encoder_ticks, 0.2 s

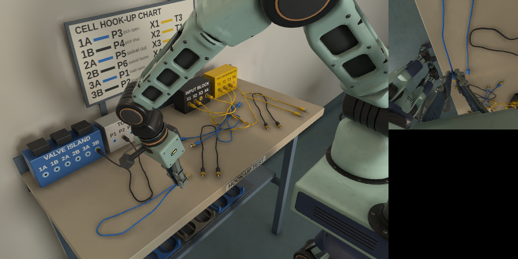R joints -77 43 -40 106 14 52 119, 368 255 82, 2 -33 -94, 100 6 0, 13. Torso joints 412. Base. Camera -90 613 620, 61 -56 -55, -69 -72 -4
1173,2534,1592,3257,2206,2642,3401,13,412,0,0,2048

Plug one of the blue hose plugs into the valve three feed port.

1189,2499,1599,3213,2133,2654,3279,0,412,0,0,2048
